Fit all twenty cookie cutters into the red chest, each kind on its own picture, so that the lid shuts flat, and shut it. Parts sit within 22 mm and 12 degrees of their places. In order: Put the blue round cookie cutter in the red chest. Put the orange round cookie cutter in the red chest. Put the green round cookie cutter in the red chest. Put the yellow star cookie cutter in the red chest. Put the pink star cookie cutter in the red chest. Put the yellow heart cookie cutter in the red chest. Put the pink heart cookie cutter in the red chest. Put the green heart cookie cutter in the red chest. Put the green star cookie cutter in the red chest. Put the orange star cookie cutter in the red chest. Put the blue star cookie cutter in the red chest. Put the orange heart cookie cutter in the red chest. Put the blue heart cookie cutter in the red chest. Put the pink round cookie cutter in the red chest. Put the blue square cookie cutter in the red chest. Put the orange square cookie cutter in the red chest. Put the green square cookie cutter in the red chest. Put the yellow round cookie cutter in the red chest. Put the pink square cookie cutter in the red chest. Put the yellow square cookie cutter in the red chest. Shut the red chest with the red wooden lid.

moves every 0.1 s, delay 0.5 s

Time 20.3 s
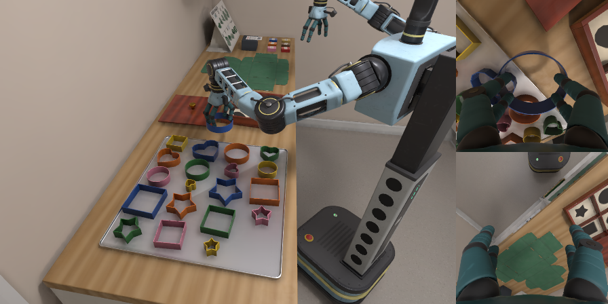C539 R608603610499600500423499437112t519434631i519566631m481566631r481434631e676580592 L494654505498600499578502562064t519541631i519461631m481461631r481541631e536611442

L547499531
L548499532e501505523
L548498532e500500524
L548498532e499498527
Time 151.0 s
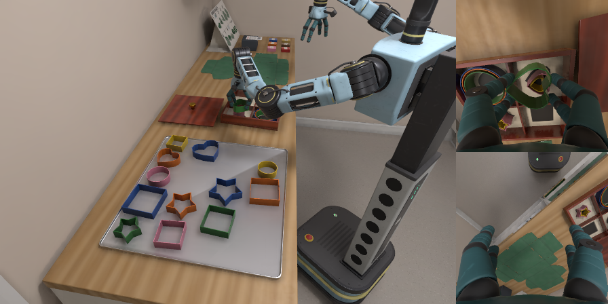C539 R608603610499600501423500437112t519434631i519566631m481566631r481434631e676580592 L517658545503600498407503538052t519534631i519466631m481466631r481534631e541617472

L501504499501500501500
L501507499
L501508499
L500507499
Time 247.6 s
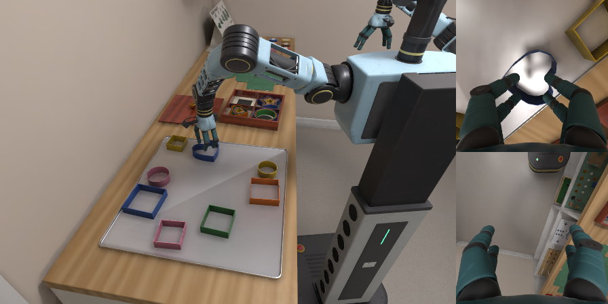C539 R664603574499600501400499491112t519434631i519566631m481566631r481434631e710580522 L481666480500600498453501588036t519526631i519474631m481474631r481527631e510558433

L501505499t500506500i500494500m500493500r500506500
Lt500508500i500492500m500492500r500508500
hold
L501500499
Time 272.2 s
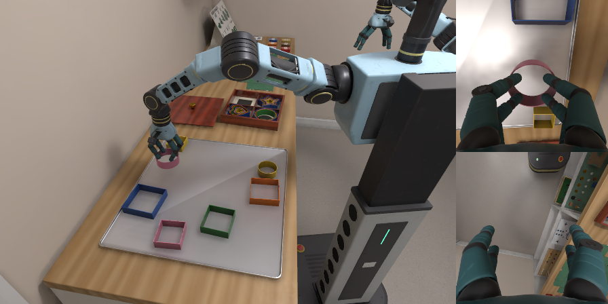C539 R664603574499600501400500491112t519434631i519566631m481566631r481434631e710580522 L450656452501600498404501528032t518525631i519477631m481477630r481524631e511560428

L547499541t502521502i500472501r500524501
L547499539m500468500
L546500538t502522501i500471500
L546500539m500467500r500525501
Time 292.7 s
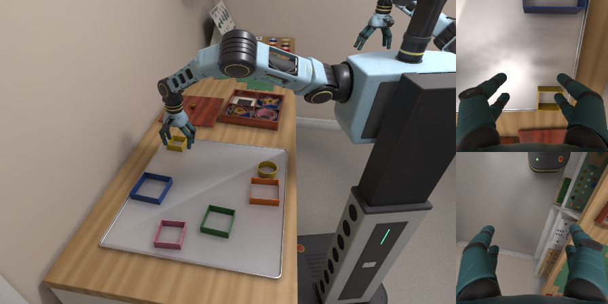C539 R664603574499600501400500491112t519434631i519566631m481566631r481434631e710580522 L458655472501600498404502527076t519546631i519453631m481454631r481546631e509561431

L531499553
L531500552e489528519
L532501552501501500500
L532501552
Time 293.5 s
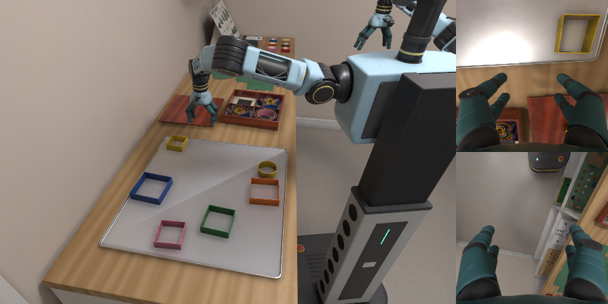C539 R664603574499600501400500491112t519434631i519566631m481566631r481434631e710580522 L478655509502600498404502527076t519546631i519454631m481454631r481546631e504567444

L533499549
L536497553
L537497554
L538497552
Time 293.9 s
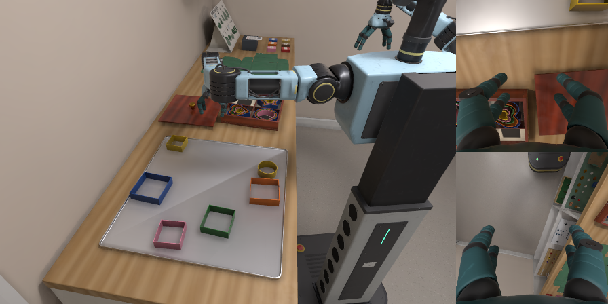C539 R664603574500600501400500491112t519434631i519566631m481566631r481434631e711580521 L487656526502600498404503528076t519546631i519454631m481454631r481546631e501590450

L538497550
L537498549
L537499548
L537500547
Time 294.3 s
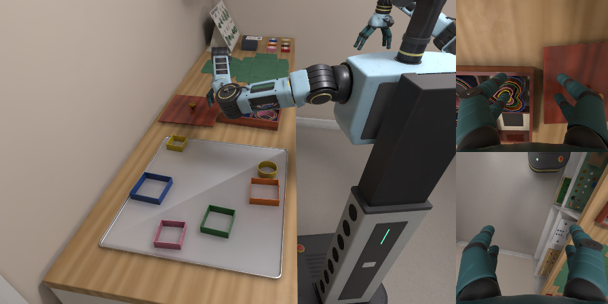C539 R664603574499600501400500491112t519434631i519566631m481566631r481434631e710580522 L497656542502600498404503527076t519546631i519454631m481454631r481546631e507612465

L535499545
L531498539
L526497533
L519498523
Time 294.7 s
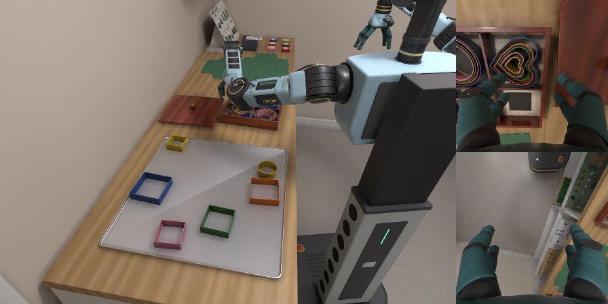C539 R664603574499600501400500491112t519434631i519566631m481566631r481434631e710580522 L510656560502600498404503527076t519546631i519454631m481454631r481546631e516616484

L512500515
L506501507
L502502502
L500503500
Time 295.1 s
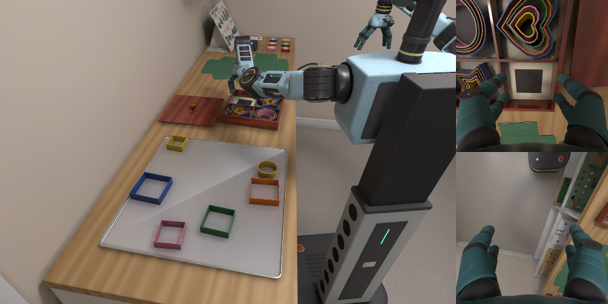C539 R665603574499600501400500491112t519434631i519566631m481566631r481434631e710580521 L521656575502600498404503527076t519546631i519454631m481454631r481546631e528612499

L499505499
L500506499
L500506498
L501504498
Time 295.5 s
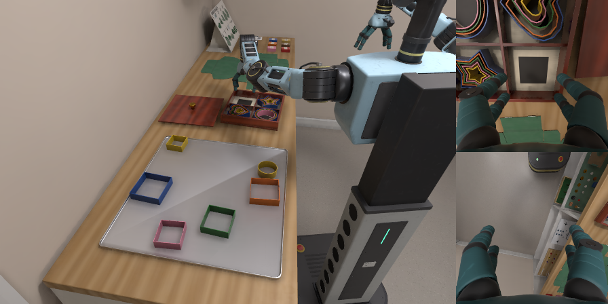C539 R665603574499600501400499491112t519434631i519566631m481566631r481434631e710580521 L525656581502600498404502528076t519546631i519454631m481454631r481546631e535608505

L500502498
hold
hold
hold
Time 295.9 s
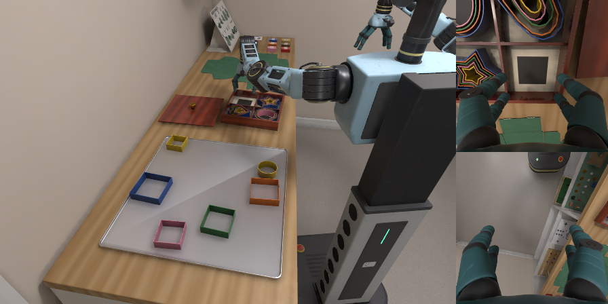C539 R665603574499600501400499491112t519434631i519566631m481566631r481434631e710580521 L525658581502600499404502528076t519546631i519454631m481454631r481546631e535609505

hold
hold
hold
L501499497
hold
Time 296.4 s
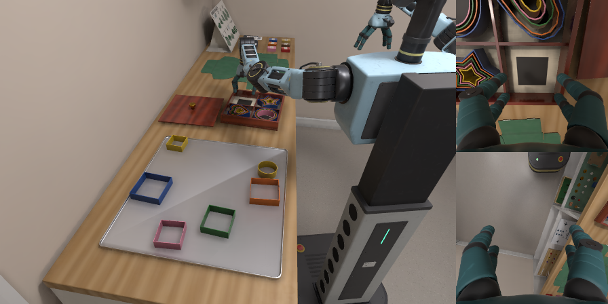C539 R665603574499600501400499491112t519434631i519566631m481566631r481434631e710580521 L525659581502600499404502528076t519546631i519454631m481454631r481546631e535609505

hold
hold
L500499498
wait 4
L500499497
L499499495500499500500
L494499491500498500500t500496500i500506500m500506500r500494500
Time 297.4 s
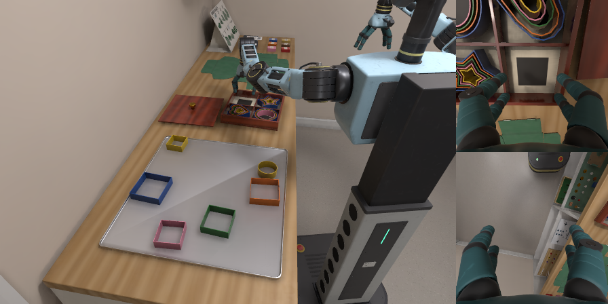C539 R665603574499600501400499491112t519434631i519566631m481566631r481434631e710580521 L525659581502600499404502528076t519546631i519454631m481454631r481546631e535609505

L488499485500497500500i500505500m500504500r500495500
L479500476500496500500t500496500i500505500m500505500r500495500
L472500466500495500500i500503500m500503500r500497500
L465500459500494500500t500494500i500509500m500509500r500491500
L463499455500493500500t500495500i500505500m500505500r500495500
L461499453500493500500t500495500i500505500m500505500r500495500
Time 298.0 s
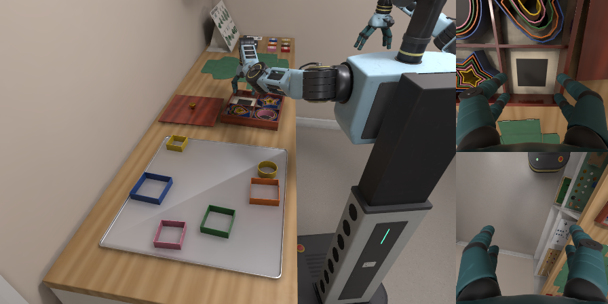C539 R665603574499600501400499491112t519434631i519566631m481566631r481434631e710580521 L524659580502600499404502527074t519545631i519455631m481455631r481545631e534610504

L462499453499492500500t500499500e474504460
L463499451499492499500t500495499i500508499m500508499r500492499
L464499450499492499500t500497500i500504500m500504500r500496500
L464499449499492499500t500499500i500499500m500499500r500501500
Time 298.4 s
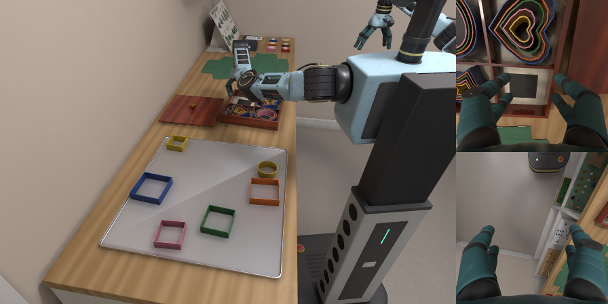C539 R664603574499600501400499491112t519434631i519566631m481566631r481434631e710580521 L515659570501600500402501522063t519540631i519461631m481461631r481539631e524614494

L464499448499492500500
L465499447500492500500
L467498447500492500500
L471497453499494500500
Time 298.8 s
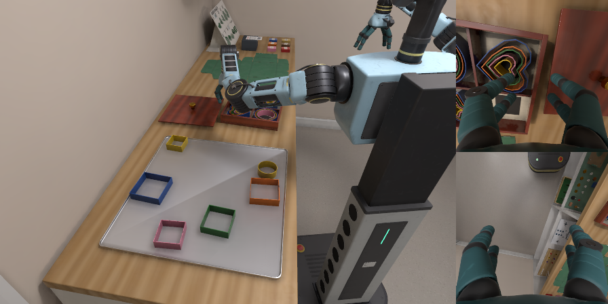C539 R664603574499600501400499491112t519434631i519566631m481566631r481434631e710580521 L502659554501600500401501512052t519535631i519467631m481467631r481533631e514616479

L475497459499495500500
L480499465499496500500e495417487
L480499463499495500500
L476498456500493500500
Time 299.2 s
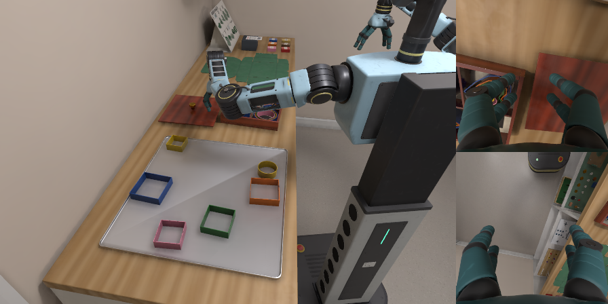C539 R664603574499600501400499491112t519434631i519566631m481566631r481434631e710580522 L489659537502600500400502503051t519534631i519467631m481467631r481534631e505611462

L470497448500491500500
L468497444500491500500
L470498444500491500500
L472499445500492500500
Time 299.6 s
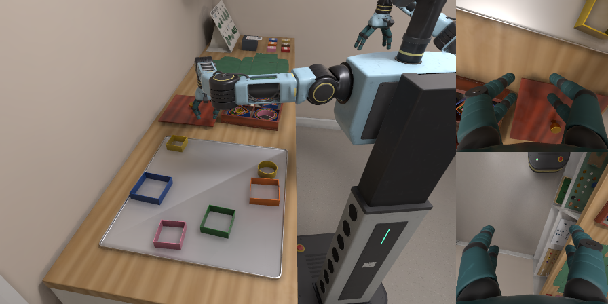C539 R664603574499600501400499491112t519434631i519566631m481566631r481434631e710580522 L479660522502600500400502496052t519534631i519466631m481466631r481534631e501591450

L474498446499492500500
L475498445499492500500
L475497445499492500500
L474498444500492500500
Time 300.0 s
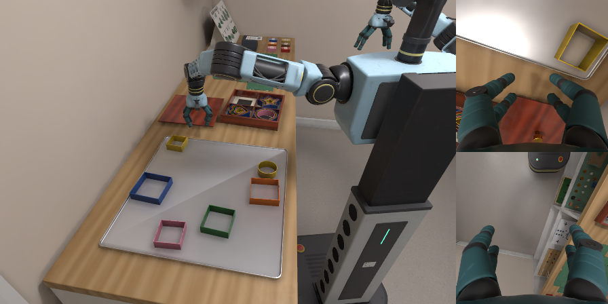C539 R665603574499600501400499491112t519434631i519566631m481566631r481434631e710580522 L470659507502600500401502488052t519534631i519466631m481466631r481534631e503571447

L474499444500493500500
L475499443499492501500
L476499443499492501500
L477499443499492500500
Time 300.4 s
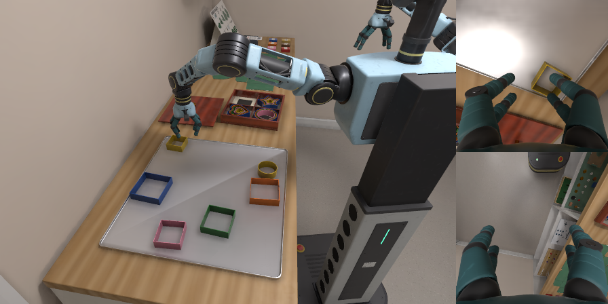C539 R664603574499600501400499491112t519434631i519566631m481566631r481434631e710580522 L460659489502600500402502478052t519534631i519466631m481466631r481534631e506565441

L479499442499493500500
L480498441499493500500
L481499442499493501500
L481500446500493501500
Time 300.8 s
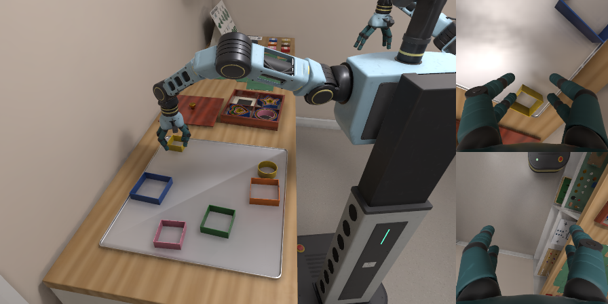C539 R664603574499600501400499491112t519434631i519566631m481566631r481434631e710580522 L451659469502600501405502469052t519534631i519466631m481466631r481534631e507564436

L484504454500494501500
L488509462499495500500
L492513473499496500500
L495516483
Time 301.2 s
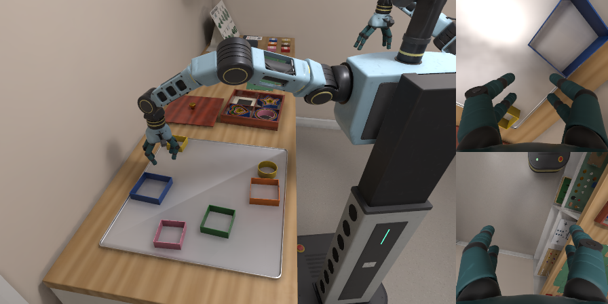C539 R664603574499600501400499491112t519434631i519566631m481566631r481434631e710580522 L443659450502600501408502460052t519534631i519466631m481466631r481534631e507566432

L498513492
L500509497
hold
L502501499
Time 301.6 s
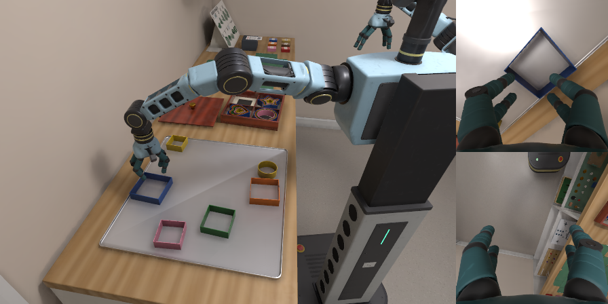C539 R664603574499600501400499491112t519434631i519566631m481566631r481434631e710580522 L437660433502600501411503454052t519534631i519466631m481466631r481534631e506572429

hold
hold
hold
hold
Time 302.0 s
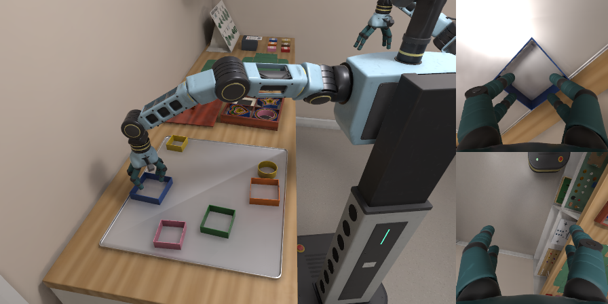C539 R664603574499600501400499491112t519434631i519566631m481566631r481434631e710580522 L436665429502600501412503452052t519534631i519466631m481466631r481534631e504577430

hold
L501499500
L501499501
hold
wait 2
